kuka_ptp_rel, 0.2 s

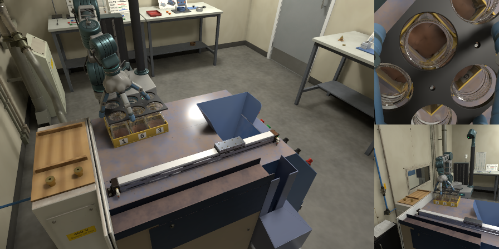R joints 30 -26 -14 124 -25 70 16, 446 -29 134, -2 15 -99, 100 7 -1, 160, tips 0 -93 158, 98 0 156, 0 93 158, -102 0 154. Torso joints 595. Base. Camera 1316 -133 696, -72 32 -62, 40 92 1

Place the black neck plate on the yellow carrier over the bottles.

PTP_REL {A1 -0.35, A2 0.07, A3 0.43, A4 -0.42, A5 0.05, A6 -0.02, A7 0.24}
GRIP(152.4)
